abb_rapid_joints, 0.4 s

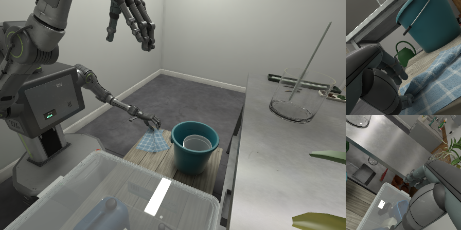R joints 127 19 26 15 -115 15, 703 -93 842, 0 0 -100, 100 0 0, 114, tips 18 -13 147, 25 124 148, 5 125 149, -15 125 145, -33 123 122. L joints -21 40 110 0 -11 39, 504 502 30, 64 0 -77, -77 -1 -64, 32, tips 18 -33 147, 25 -84 149, 5 -81 149, -15 -83 145, -33 -84 130. Torso joints 309. Camera 1016 -545 950, -28 79 -55, 92 38 8
T_ROB_R: MoveAbsJ [126.8,18.9,26.4,15.0,-114.6,15.2], vmax, fine, tool0;
T_ROB_R: g_MoveTo 114.2;
T_ROB_R: Set_thumb [17.7,-12.7,147.0];
T_ROB_R: Set_index [25.1,124.1,148.4];
T_ROB_R: Set_middle [4.7,124.6,149.1];
T_ROB_R: Set_ring [-14.9,125.1,144.7];
T_ROB_R: Set_little [-33.4,123.0,122.4];
T_ROB_L: MoveAbsJ [-20.8,39.8,110.1,0.0,-11.0,39.4], vmax, fine, tool0;
T_ROB_L: g_MoveTo 31.9;
T_ROB_L: Set_thumb [18.3,-32.7,146.8];
T_ROB_L: Set_index [24.8,-83.6,148.7];
T_ROB_L: Set_middle [4.7,-81.2,148.6];
T_ROB_L: Set_ring [-15.2,-83.1,144.9];
T_ROB_L: Set_little [-33.3,-83.8,130.1];
Set_torso [309.2];

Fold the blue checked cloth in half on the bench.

T_ROB_L: MoveAbsJ [-21.4,43.6,114.6,6.0,-18.1,37.1], vmax, fine, tool0;
T_ROB_L: g_MoveTo 40.7;
T_ROB_L: Set_thumb [17.8,-24.1,147.9];
T_ROB_L: Set_index [24.8,-83.3,149.2];
T_ROB_L: Set_middle [4.6,-83.3,148.8];
T_ROB_L: Set_ring [-15.2,-83.3,144.9];
T_ROB_L: Set_little [-32.8,-85.4,129.8];
